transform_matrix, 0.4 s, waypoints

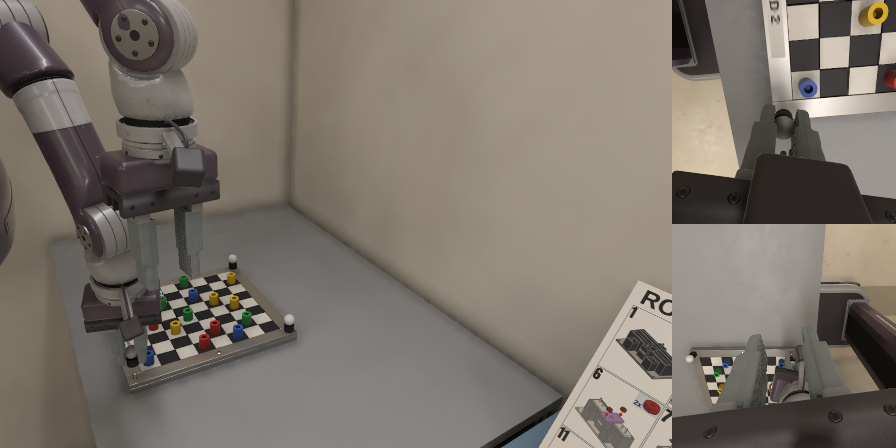R 279 -340 292, 0 0 -100, -99 -17 0, 34. L 261 -156 66, 5 17 -98, 96 -26 0, 18. Base. Camera 170 -783 533, 53 75 -39, 83 -55 7
right matrix: 0.172 -0.985 -0.001 0.279 -0.985 -0.172 -0.001 -0.340 0.001 0.001 -1.000 0.292; gripper: 0.034
left matrix: 0.258 0.965 0.048 0.261 0.949 -0.263 0.175 -0.156 0.181 0.000 -0.983 0.066; gripper: 0.018
base: 0.000 0.000 0.000

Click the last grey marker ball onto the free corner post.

right matrix: 0.172 -0.985 0.000 0.279 -0.985 -0.172 0.000 -0.340 0.000 0.000 -1.000 0.292
left matrix: 0.257 0.965 0.047 0.260 0.950 -0.262 0.170 -0.158 0.176 0.001 -0.984 0.055; gripper: 0.000
